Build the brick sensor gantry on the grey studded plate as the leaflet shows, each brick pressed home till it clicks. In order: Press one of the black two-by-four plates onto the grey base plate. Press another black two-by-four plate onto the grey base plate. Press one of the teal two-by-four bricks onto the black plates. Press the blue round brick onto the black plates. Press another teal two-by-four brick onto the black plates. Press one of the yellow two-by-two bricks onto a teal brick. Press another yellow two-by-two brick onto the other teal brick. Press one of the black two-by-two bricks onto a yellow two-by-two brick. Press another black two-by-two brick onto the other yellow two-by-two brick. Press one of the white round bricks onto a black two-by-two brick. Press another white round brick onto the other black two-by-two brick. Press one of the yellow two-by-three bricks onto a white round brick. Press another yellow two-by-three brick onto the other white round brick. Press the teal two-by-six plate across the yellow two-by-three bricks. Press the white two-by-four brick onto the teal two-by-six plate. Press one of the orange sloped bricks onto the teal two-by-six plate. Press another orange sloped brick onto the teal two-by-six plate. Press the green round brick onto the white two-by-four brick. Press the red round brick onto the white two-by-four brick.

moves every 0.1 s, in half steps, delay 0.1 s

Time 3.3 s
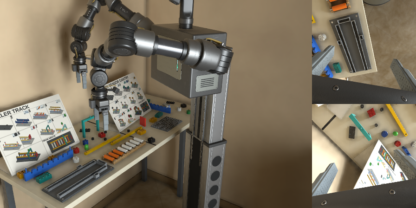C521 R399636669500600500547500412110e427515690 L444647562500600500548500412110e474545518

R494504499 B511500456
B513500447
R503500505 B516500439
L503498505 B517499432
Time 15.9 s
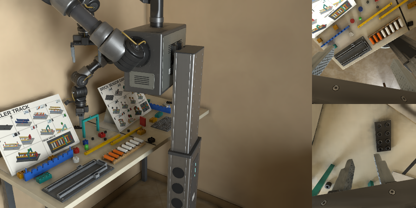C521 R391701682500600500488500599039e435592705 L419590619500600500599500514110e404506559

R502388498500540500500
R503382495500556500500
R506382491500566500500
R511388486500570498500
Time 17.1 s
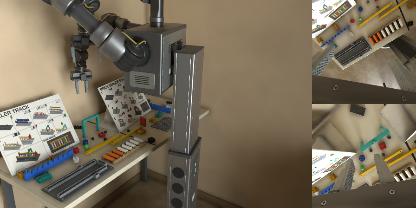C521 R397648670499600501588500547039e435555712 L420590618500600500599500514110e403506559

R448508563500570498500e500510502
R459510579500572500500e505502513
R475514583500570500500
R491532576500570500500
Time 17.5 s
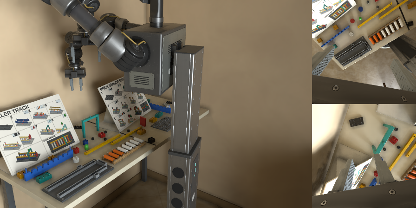C521 R387648682500600500600500493039e435556713 L419591619500600500599500514110e404506559

R502558558500570500500
R503580537502570502500
R500594520502572500500
R500600508500572500500
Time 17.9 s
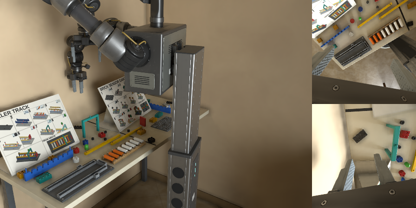C521 R387660693500600500586500448039e436569717 L420590619500600500599500514110e404506559

R502602502500572500500
R502604502502570502500
R502608500502570502500
R500610502500568502500
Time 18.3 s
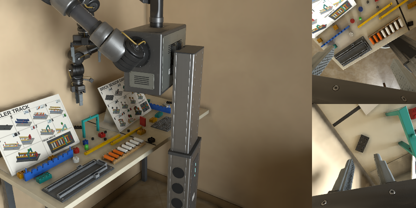C521 R387677693501600500556500417039e436582715 L419590619500600500599500514110e404506559

R500606500500562500500
R498590500500550500500
R500574498500538500500
R500560500502528502500
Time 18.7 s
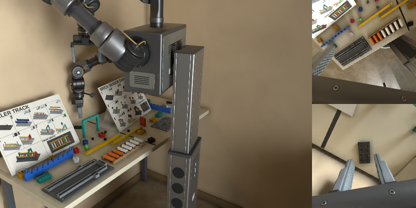C521 R387698693501600500517499401039e437598707 L419590619500600500599500514110e404506559

R502544500502518502500
R500522500
R500506500500504500500
hold
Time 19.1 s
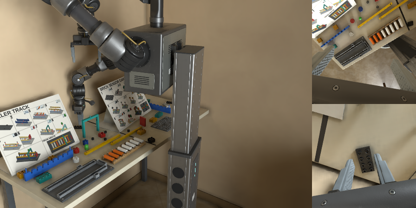C521 R387707693500600500503500400039e438605701 L419590619500600500599500514110e404506559

R500500500500500500500
R500502500
R500516500
R502530500
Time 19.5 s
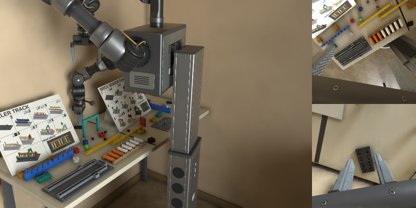C521 R387707694500600500502500400039e438606699 L419590619500600500599500514110e404506559

R502532500
R500524500
hold
R500504500
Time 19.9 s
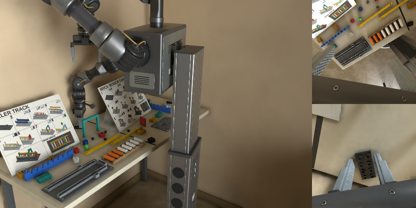C521 R387713693500600500502500400039e438610692 L419590619500600500599500514110e404506559

hold
hold
R500500500
R500500500500500500461
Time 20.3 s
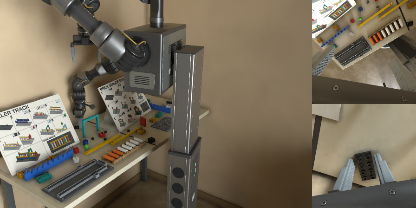C521 R387713694500600500502500400039e438610693 L419590619500600500599500514110e404506559

hold
hold
hold
R500500500
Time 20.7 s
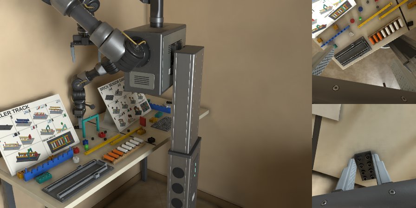C521 R387713694500600500502500400025e438610692 L419590619500600500599500514110e404506559

hold
R503492496
R505474495
R506452491e500458569
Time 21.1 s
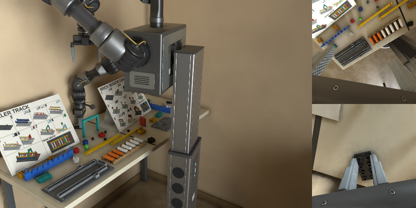C521 R387712693500600500502500400025e439609697 L419590619500600500599500514110e404506559

R507432485
R509418477
R508406471
R504400468
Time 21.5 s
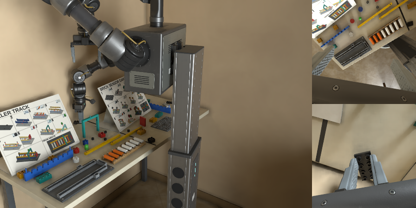C521 R388701691500600500502500400025e438601707 L419590619500600500599500514110e403505559

R504400470
R502404478e492436521
R503404486e488418518
R501402494e489404514
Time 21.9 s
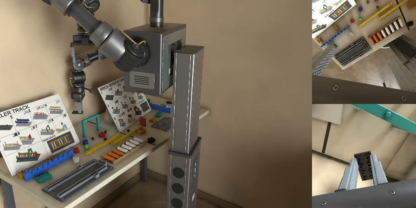C521 R389682685499600500502500400025e437590713 L419590619500600500599500514110e403506559

R502396498e493396513
R506390501e497388514
R511384504e507380516
R520386510e516388520
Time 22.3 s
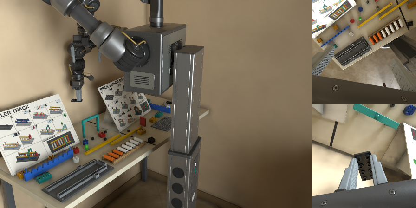C521 R390662684500600500502500400025e436570717 L419590619500600500599500514110e404506559

R535392517e528404532
R552408527e542412545
R570424537500502500500e553424558
R586448546500506498500
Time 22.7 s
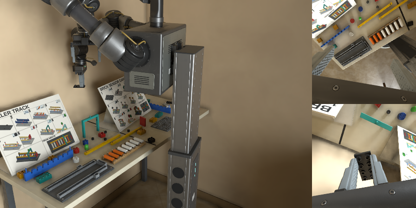C521 R397639688499600500502500400025e444546726 L419590619500600500599500514110e404506559

R599474553498508498500
R607498557498512498500
R608512559498514500500
R608520559500514500500e580512578
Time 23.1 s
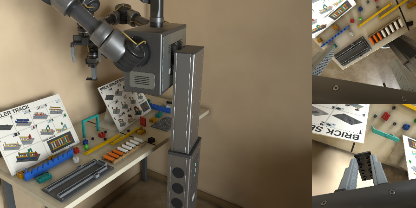C521 R414634697500600500497500400025e454544738 L419590619500600500599500514110e404506559

R608528559500514498500e581514572
R605532556500514498500
R603538554500516498500
R599542555500516500500
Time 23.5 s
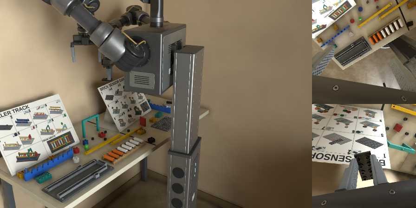C521 R438640710500600500486500401025e474549756 L419590619500600500599500514110e403506559

R599548555500516500500
R597554555500516500500
R595560552500518498500
R593564552500518498500
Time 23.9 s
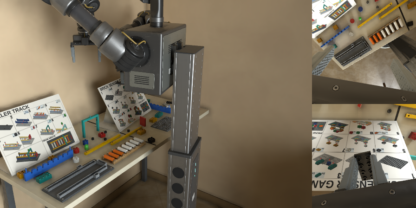C521 R457650721500600500475500403025e493558766 L419590619500600500599500514110e403506559

R590568549500516500500
R589572545500516500500
R588576538500516500500
R590578531500516500500
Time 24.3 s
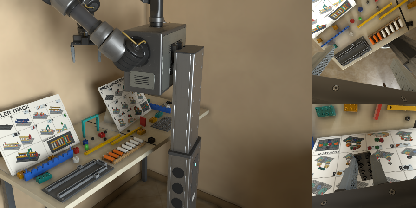C521 R474664731500600500464500407025e514569770 L419590619500600500599500514110e403505559

R591580523500516500500
R592578511502514500500
R595578497502514500500
R594574480500514502500e572534488
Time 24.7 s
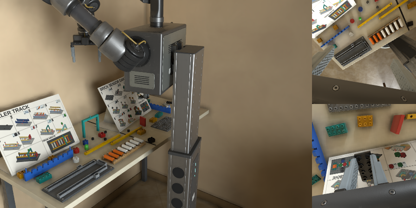C521 R492680735501600500455500411025e530576770 L419590619500600500599500514110e404505559

R593566466500514502500e562534486
R594560450500512500500e547532489
R591552437500510500500e533532490
R586548428e527538489
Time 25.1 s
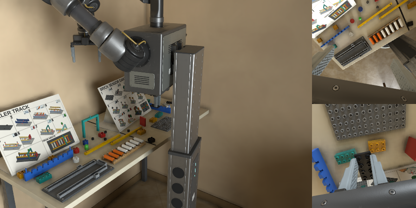C521 R508691729500600500448500415025e538581768 L419590619500600500599500514110e404505559

R584546421
R577542422
R570540427
R554538444e519556479
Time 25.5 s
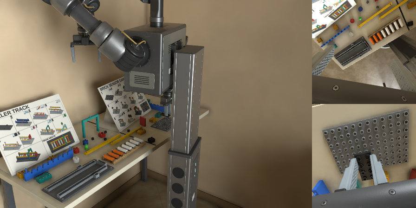C521 R526702713501600500446501416025e542593765 L419590619500600500599500514110e403505559

R532538464e512548482
R511528484e502530488
R501516494
hold
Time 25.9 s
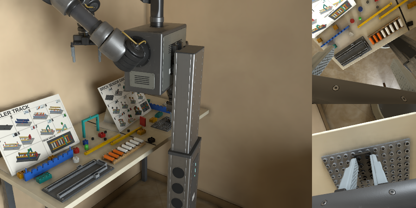C521 R532708707500600500446500416025e543600762 L420590619500600500599500514110e403505559

hold
hold
R502506500500502500500
R502510500
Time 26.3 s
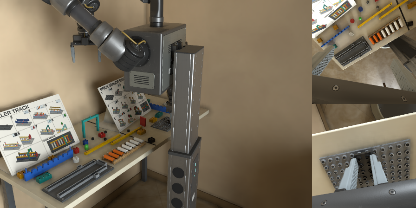C521 R532708706500600500446500416025e543600762 L419590619500600500599500514110e403505559

R500512498498502502500
R498510498
R500516500
R500520500
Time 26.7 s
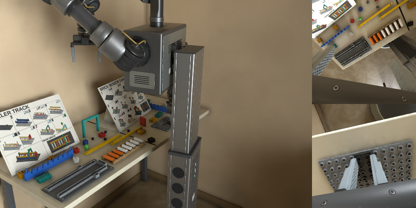C521 R533711706500600499445499417025e543602762 L419590619500600500599500514110e403505559

R500524500
R500524500
hold
R500522500
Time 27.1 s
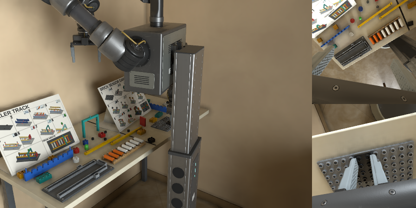C521 R533712706500600500445500417025e542603762 L419591618500600500599500514110e403505559

R500512500
R500502500
R500500500
hold
